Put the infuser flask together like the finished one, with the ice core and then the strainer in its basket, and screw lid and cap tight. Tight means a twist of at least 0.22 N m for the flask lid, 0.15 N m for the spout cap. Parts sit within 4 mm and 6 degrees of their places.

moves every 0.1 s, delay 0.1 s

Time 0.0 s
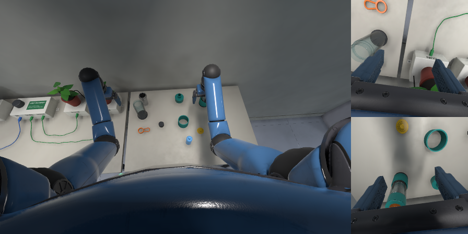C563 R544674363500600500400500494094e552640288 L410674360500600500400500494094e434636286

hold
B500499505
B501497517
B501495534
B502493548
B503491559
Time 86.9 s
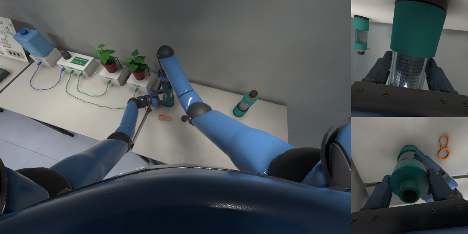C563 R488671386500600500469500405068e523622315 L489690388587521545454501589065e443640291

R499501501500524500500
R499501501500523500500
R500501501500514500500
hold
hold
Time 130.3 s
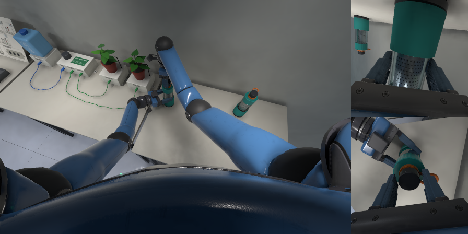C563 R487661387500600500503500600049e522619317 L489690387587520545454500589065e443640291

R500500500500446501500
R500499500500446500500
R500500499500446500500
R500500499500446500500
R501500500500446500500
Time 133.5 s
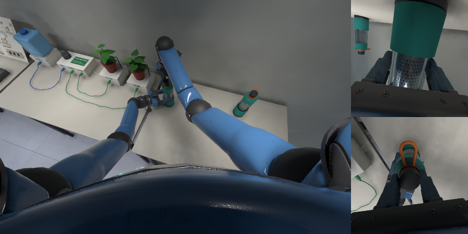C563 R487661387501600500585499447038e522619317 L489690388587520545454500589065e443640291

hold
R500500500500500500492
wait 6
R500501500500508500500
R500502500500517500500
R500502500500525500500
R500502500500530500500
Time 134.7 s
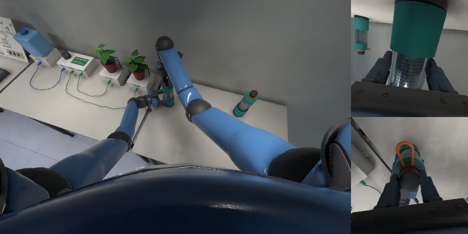C563 R487661387501600500571499429038e522619317 L489690388587520545454500589065e443640291

R500502500500533500500
R500501500500534500500
R500501500500534500500
R499501500500534500500
R499501500500534500500
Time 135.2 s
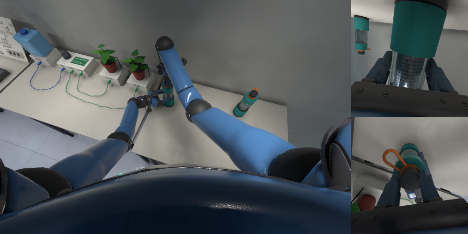C563 R488661387501600499515499401038e522619317 L489690388587520545454500589065e443640291

R500501500500534500500
R500501501500534500500
R500501501500533500500
R500501501501534500500
R500501500501534500500
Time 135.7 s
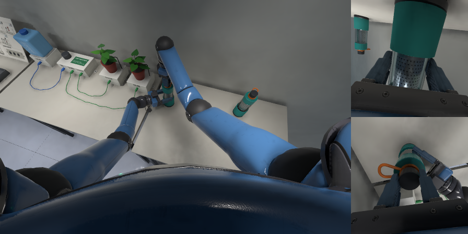C563 R487661387500600499453499411038e522619317 L489690388587521545454501589065e443640292

R500501501501534500500
R500501501500531500500
R500501501500520500500
hold
hold
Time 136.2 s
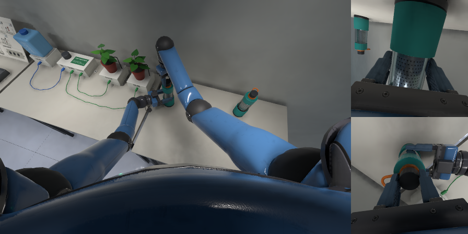C563 R487661386500600499421499439038e522619317 L489690388587521545454501589065e443640291

hold
R500501501501508500500
R500501501501517500500
R500501501500526500500
R500501501500533500500
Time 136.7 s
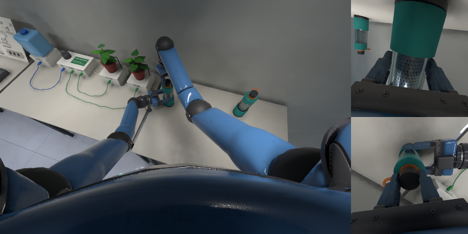C563 R487661386500600499409499459038e522620317 L489690388587521545454501589065e443640292

R500501501501536500500
R500501501501534500500
R500501501500522500500
hold
hold
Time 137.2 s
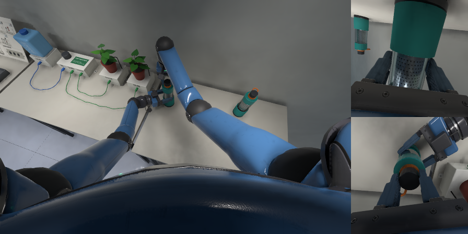C563 R487661386500600499400500504038e522620317 L489690388587521545454501589065e443640292

hold
R500501501501508500500
R500501501501517500500
R500501501500524500500
R500501501500528500500
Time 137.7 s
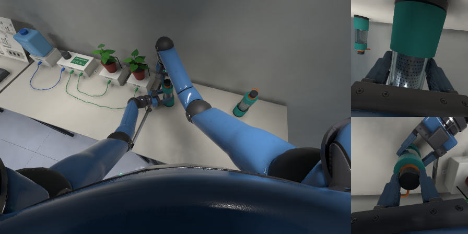C563 R487661386500600500403500526038e522620317 L489690388587521545454501589065e443640292

R501501501500531500500
R501501501500529500500
R501501501500518500500
hold
hold
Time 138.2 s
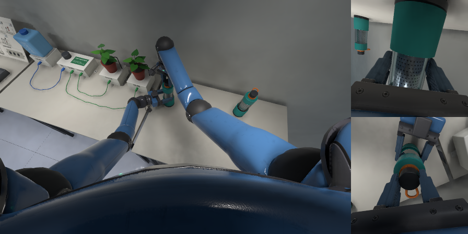C563 R487661386499600500420500560038e522620317 L489690388587521545454500589065e443640291

R501501501501508500500
R501501501501516500500
R500501501500519500500
R500501501500520500500
R501501501500520500500
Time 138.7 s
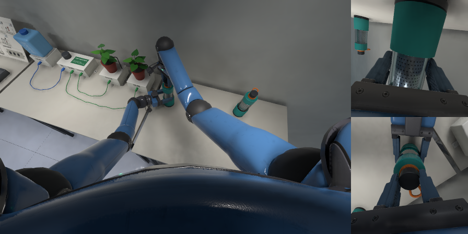C563 R487661387500600500439500579038e522620317 L489690388587521545454500589065e443640291

R501501501500518500500
R501501501500511500500
hold
hold
R501501501501508500500
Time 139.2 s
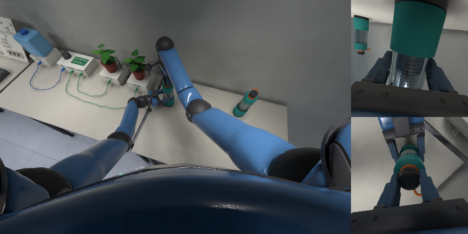C563 R487661387499600500453500588038e522620317 L489690388587521545454500589065e443640291

R500501500501517500500
R500501501500523500500
R501501501500524500500
R501501501500516500500
hold
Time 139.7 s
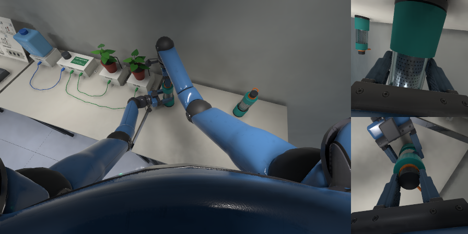C563 R487661387500600500485500599038e522620317 L489690388587521544455500589065e443640292

hold
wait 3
R500501500501502500500
R500501500501505500500
R500501501500508500500
R500500501500509500500
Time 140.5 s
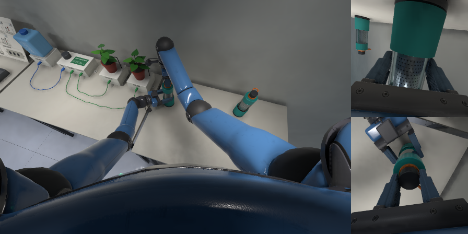C563 R487661386500600500490500599038e522620317 L489690388587520544455500589065e442640292

R500500500500508500500
R500500500
hold
hold
R500500500500501500540
R500500500500501500540
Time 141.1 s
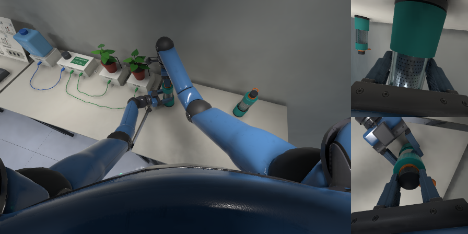C563 R487661386500600500498500600038e522620317 L489690388587521544455500589065e443640292

R500500500501501500540
R500500500500500500540
R500500500500500500536
hold
hold
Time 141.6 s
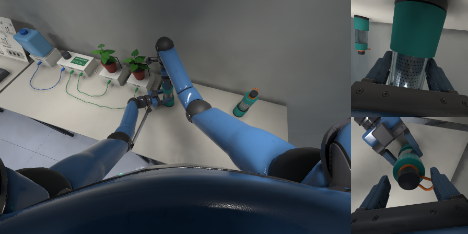C563 R487661387500600501499499600089e522620317 L489690387587520545454500589065e443640291

hold
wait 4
R501497500
R502492500
R508488500
R517487501502500501500
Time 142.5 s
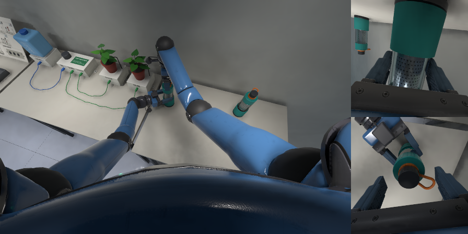C563 R488659387500600501499499600094e522620317 L489690387587520545454500589065e443640291

R528490501504500501500
R536495502505500501500
R540500501504500501500
R541502500504500501500
R541504499503500500500
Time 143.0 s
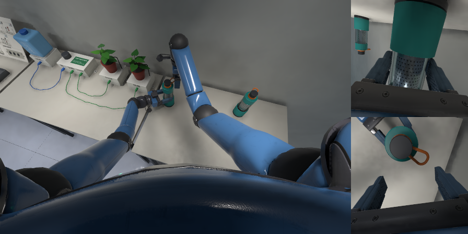C563 R505656388498600508499492600094e533628313 L489690388587520545454500589065e443640291

R542504499503500500500
R541504499503500500500
R539503499503500500500
R532503500503500500500
R522502500502500500500
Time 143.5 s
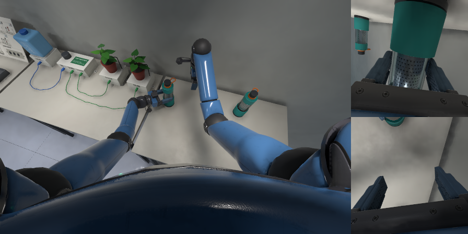C563 R527658387497599514499486599094e543634308 L489690387587520545454500589065e443640291

R512501500
R505500499
hold
R500500500
hold
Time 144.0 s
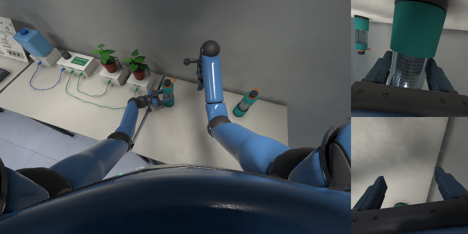C563 R532658387497599515499485599094e545635307 L489690387587520545454500589065e443640291

L500500500500500500528
hold
hold
hold
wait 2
L500499499
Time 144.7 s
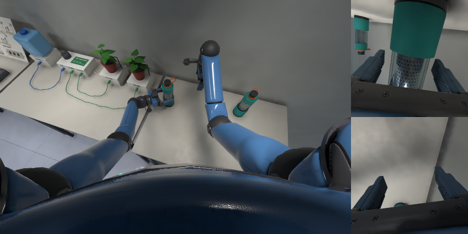C563 R532658387497599515499485599094e545635307 L489690388587521545454500589093e443640291

hold
hold
hold
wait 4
L497499499
L493498496
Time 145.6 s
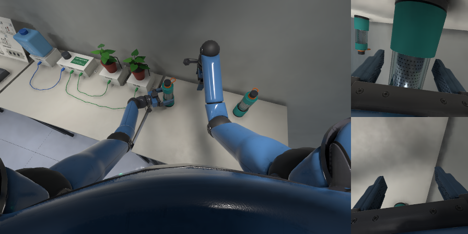C563 R532658387497599515499485599094e545635307 L489690387587521545454500589093e442640291

L485497492
L476495489
L472492486499500501500
L470488484499500503500
L470486484498500504500
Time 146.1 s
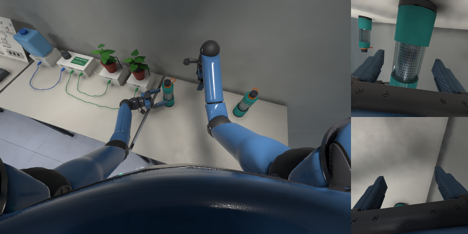C563 R532658387497599515499485599094e545635307 L476687381586523545454500589093e439645281

L470484485498500505500
L472484486498500505500
L473485486497501505500
L478488488497501504500
L485491492499500502500
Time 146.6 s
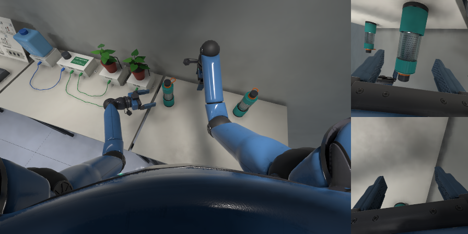C563 R532658387497599515499485599094e545635307 L461679373584533543454500589093e436648273

L492495496500500501500
L497498498
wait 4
L500499500
L500499501
hold
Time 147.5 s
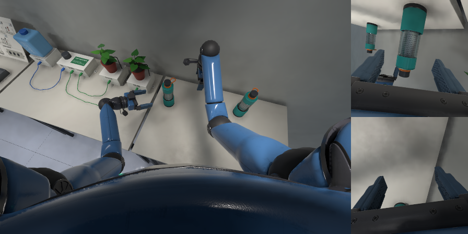C563 R532658387497599515499485599094e545635307 L459677372584534543454500589093e436648272

L500499500
hold
hold
hold
hold
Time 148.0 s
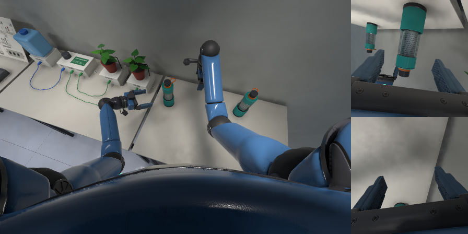C563 R532658387497599515499485599094e545635307 L459677372584534543454500589093e436648272

hold
hold
hold
hold
hold
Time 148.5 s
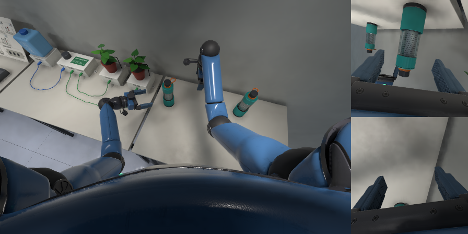C563 R532658387497599515499485599094e545635307 L459677372584534543454500589093e436648272

done
